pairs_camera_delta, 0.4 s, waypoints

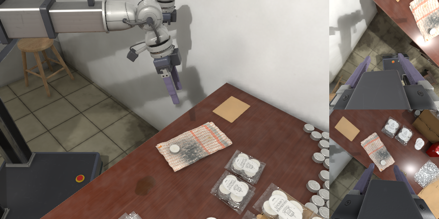R 37 -50 743, 31 73 61, -16 67 -73, 56. L 0 -253 982, -1 74 68, 0 68 -74, 80. Camera 746, 1 -74 -68

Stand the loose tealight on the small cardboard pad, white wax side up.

R: position x=+0 y=+9 z=+8 | L: position x=-1 y=+9 z=+9
